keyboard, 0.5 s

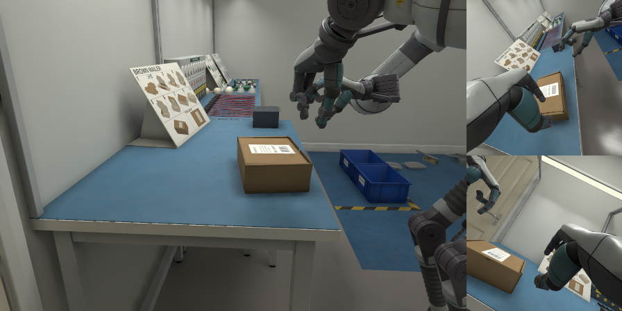R 245 180 973, -76 64 -13, -64 -77 -4, 38, tips 21 18 153, 21 98 155, 9 55 93. L 168 137 666, 0 100 8, 40 8 -91, 23, tips 21 -28 153, 22 -88 155, 9 -55 93. Base. Camera 332, 0 32 95, 100 0 0

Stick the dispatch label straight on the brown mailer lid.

esc
